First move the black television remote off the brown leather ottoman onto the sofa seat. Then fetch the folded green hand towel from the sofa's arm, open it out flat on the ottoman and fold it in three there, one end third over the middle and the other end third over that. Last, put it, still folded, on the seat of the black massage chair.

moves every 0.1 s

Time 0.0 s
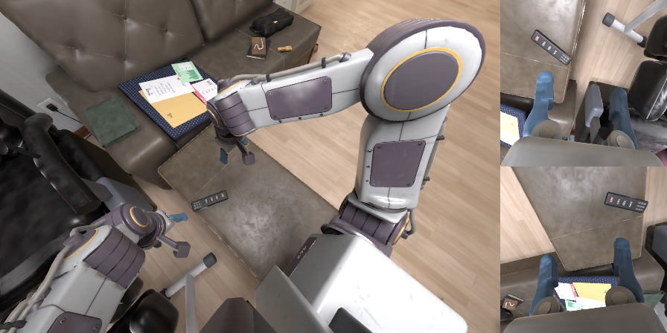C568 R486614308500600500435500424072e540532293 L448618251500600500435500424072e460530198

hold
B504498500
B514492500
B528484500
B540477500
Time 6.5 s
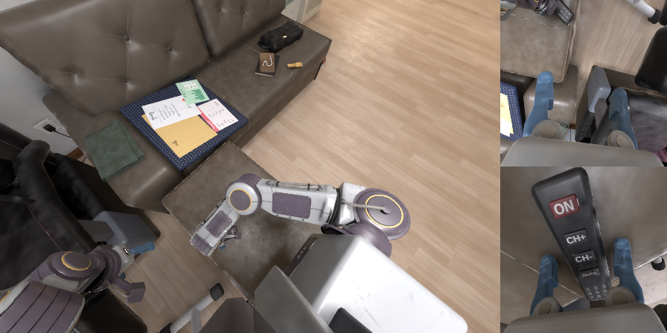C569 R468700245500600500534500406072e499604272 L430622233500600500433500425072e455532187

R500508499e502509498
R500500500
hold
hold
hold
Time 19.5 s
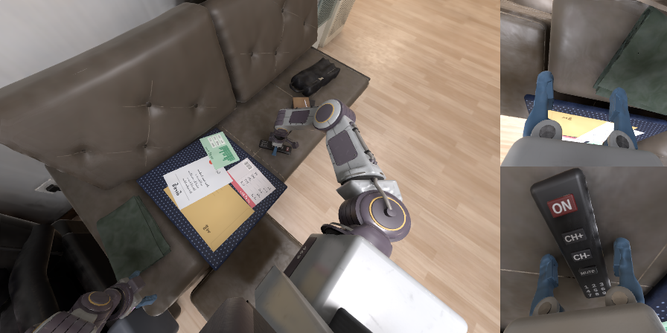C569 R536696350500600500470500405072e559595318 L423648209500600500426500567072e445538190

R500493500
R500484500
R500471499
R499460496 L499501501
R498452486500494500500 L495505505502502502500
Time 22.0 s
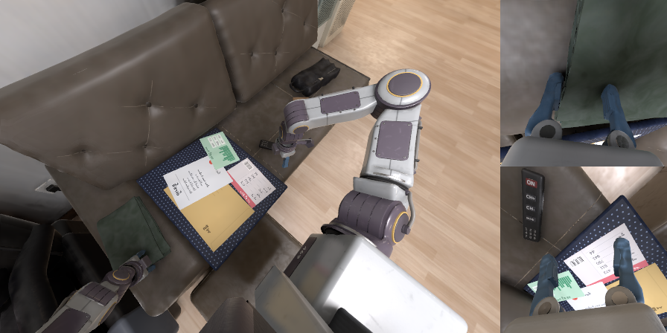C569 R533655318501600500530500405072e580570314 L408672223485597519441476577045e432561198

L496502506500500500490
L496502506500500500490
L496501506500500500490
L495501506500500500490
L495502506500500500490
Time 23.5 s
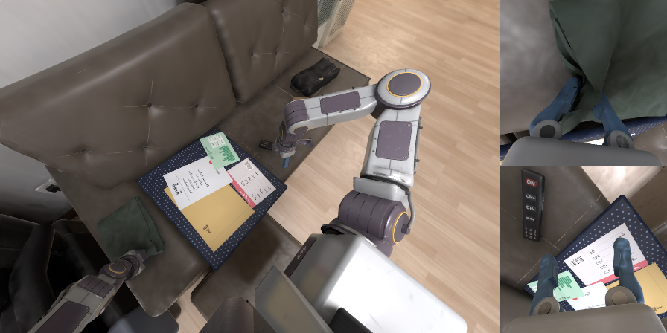C569 R533655318500600500530500405072e580570314 L405671227485597519441475577008e432562200

hold
L500493500
L499485501
L498471503
L496460504
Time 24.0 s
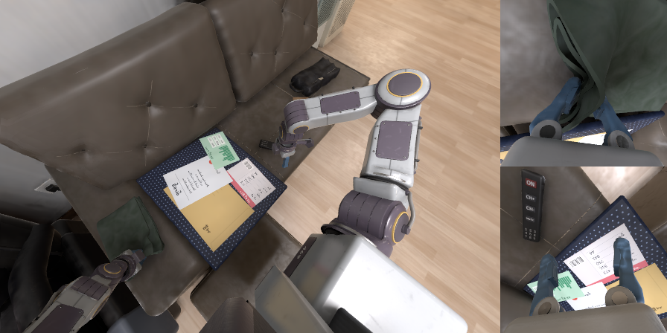C569 R533655318501600500530500405072e580570314 L404666228485597519440476577007e433559199

L495451506
L495447507
L495446507
L495445507
L495445507
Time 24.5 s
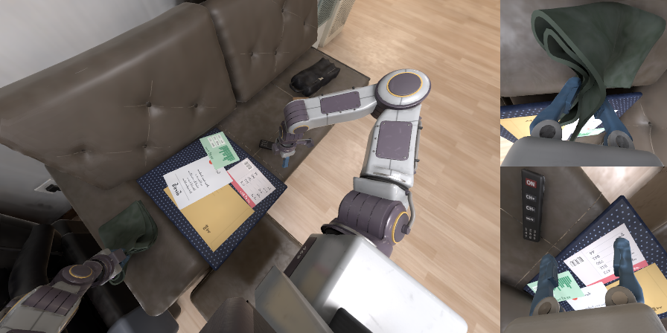C569 R533655318501600500530500405072e580570314 L402645230485597519440476576007e441545195

L494445507
L494446507
L494448507
L496456506
L497465504
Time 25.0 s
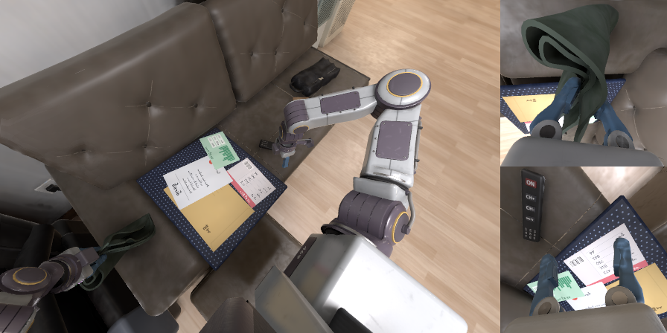C569 R533655318501600500530500405072e580570314 L401625233485597519440476576007e449536191

L498479503
hold
L499496501
hold
hold
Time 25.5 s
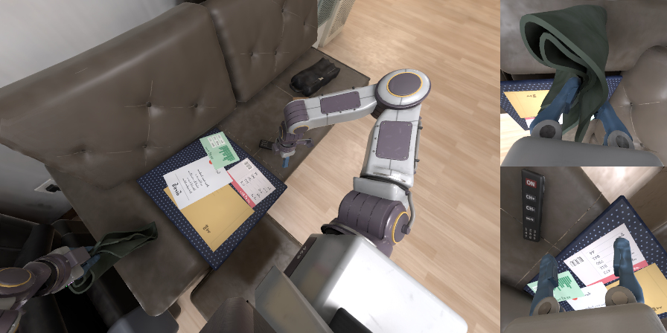C569 R533655318501600500530500405072e580570314 L400621233485597519440476576007e451534190

hold
hold
hold
hold
hold
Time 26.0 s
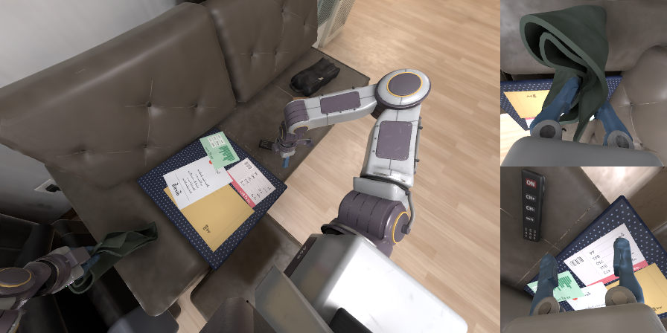C569 R533655318501600500530500405072e580570314 L400621233485597519440476577007e451534190

hold
hold
hold
hold
hold
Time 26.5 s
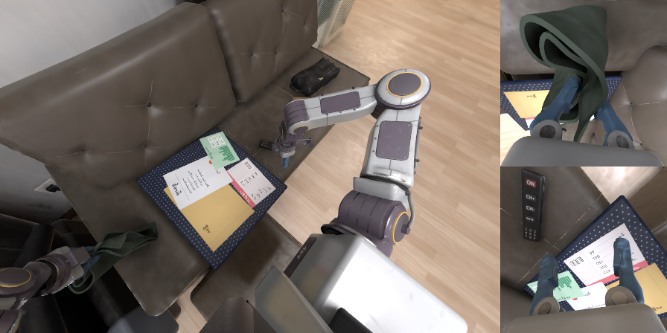C569 R533655318501600500530500405072e580570314 L400621233485597519440476577007e451534190

hold
hold
hold
hold
hold
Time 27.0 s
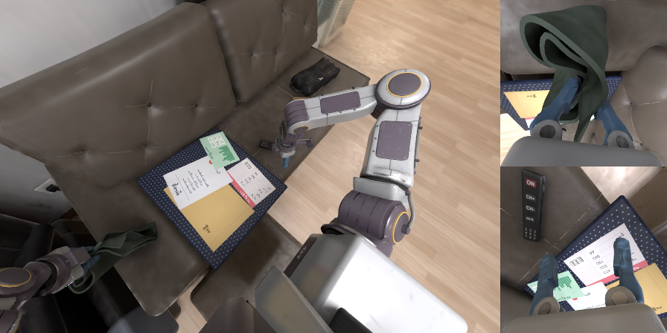C569 R533655318501600500530500405072e580570314 L400621233485597519440476577007e451534190

hold
hold
hold
hold
hold
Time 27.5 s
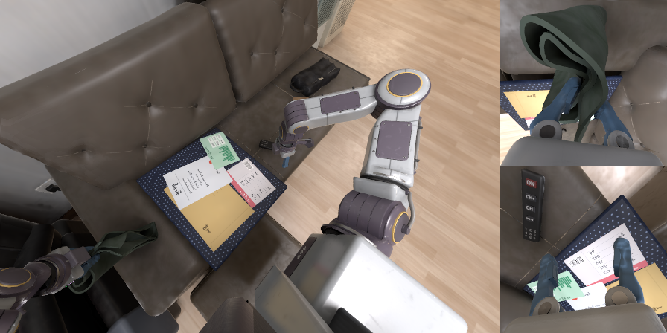C569 R533655318501600500530500405072e580570314 L400621233485597519440476577007e451534190

hold
hold
hold
hold
hold
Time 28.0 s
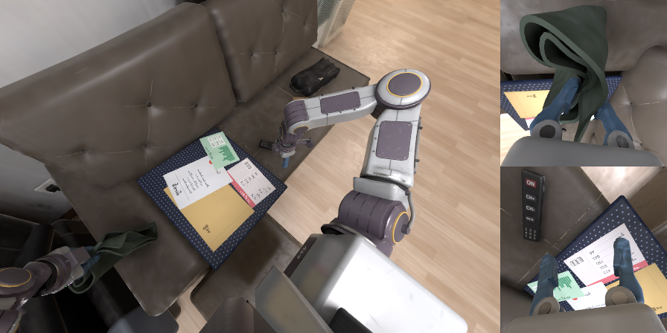C569 R533655318501600500530500405072e580570314 L400621233485597519440476577007e451534190

hold
hold
hold
hold
hold
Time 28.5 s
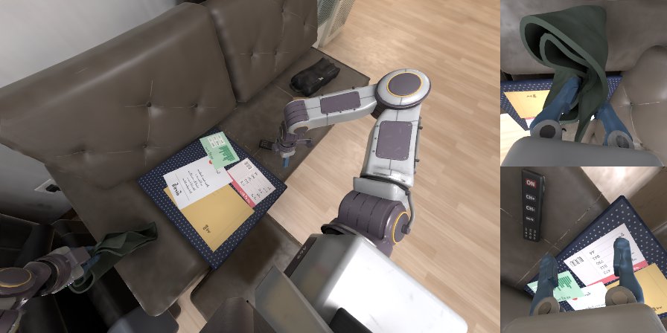C569 R533655318501600500530500405072e580570314 L400621233485597519440476577007e451534190

hold
hold
hold
hold
hold
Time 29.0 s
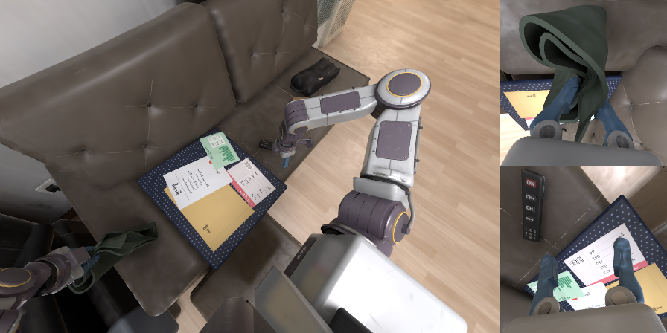C569 R533655318501600500530500405072e580570314 L400621233485597519440476577007e451534190

hold
hold
hold
hold
hold
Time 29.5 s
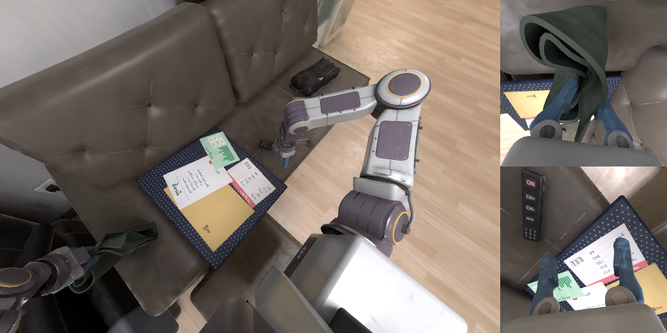C569 R533655318501600500530500405072e580570314 L400621233485597519440476577007e451534190

hold
hold
hold
hold
hold
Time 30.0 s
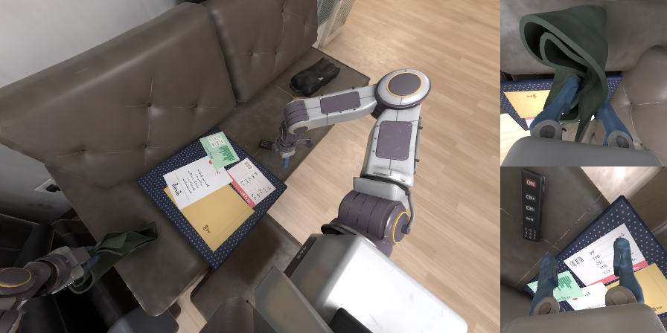C569 R533655318501600500530500405072e580570314 L400621233485597519440476577007e451534190

hold
hold
hold
hold
hold
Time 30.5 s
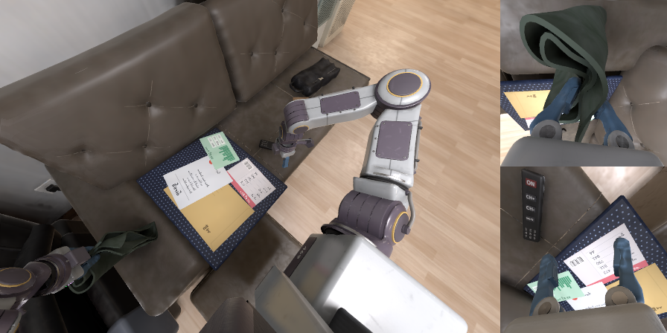C569 R533655318501600500530500405072e580570314 L400621233485597519440476577007e451534190

hold
hold
hold
hold
hold
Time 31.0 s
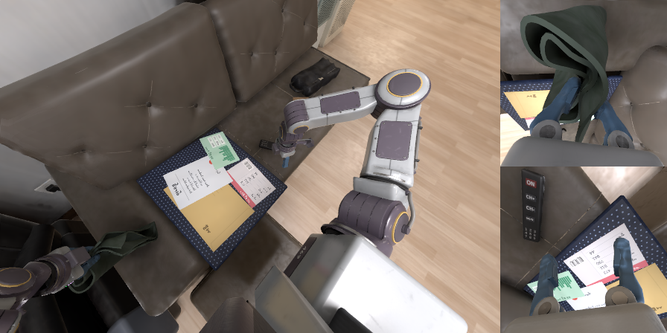C569 R533655318501600500530500405072e580570314 L400621233485597519440476577007e451534190

hold
hold
hold
hold
hold
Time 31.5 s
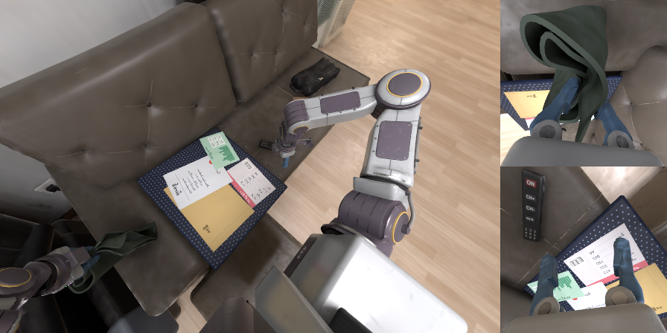C569 R533655318501600500530500405072e580570314 L400621233485597519440476577007e451534190

hold
hold
hold
hold
hold
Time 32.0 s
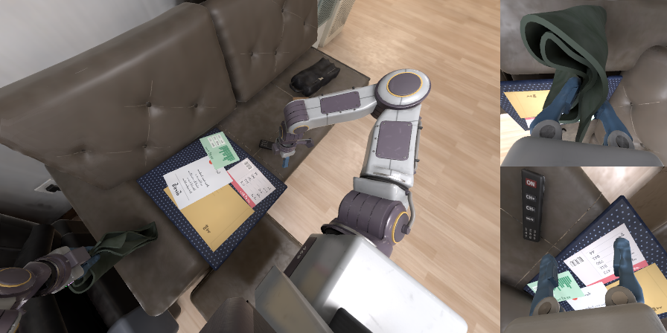C569 R533655318501600500530500405072e580570314 L400621233485597519440476577007e451534190

hold
hold
hold
hold
B499500500
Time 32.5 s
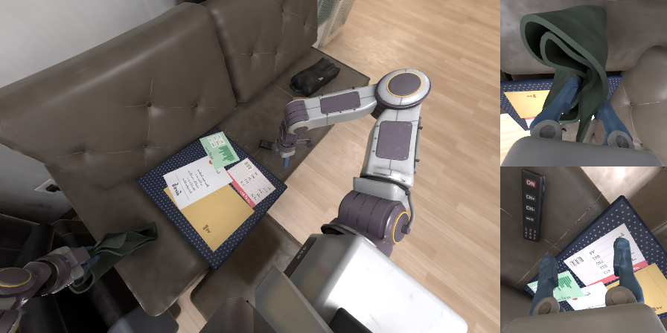C569 R533655318501600500530500405072e580570314 L400621233485597519440476577007e451534190

B494500500
B488499500
B481499500
B474498500
B467498500
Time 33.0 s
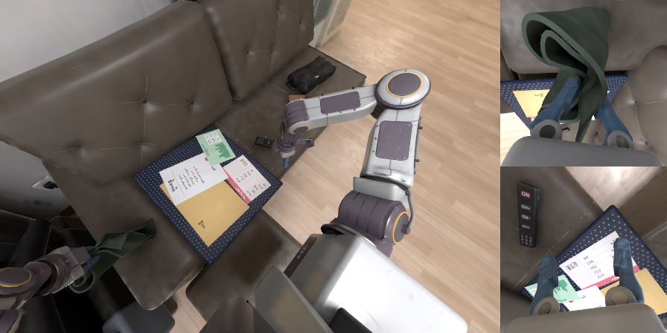C570 R532659318501600500531500405072e578574316 L400624232485597519439476576007e450538190

B461498500
B456498501
B450497501
B445497500
B440496500
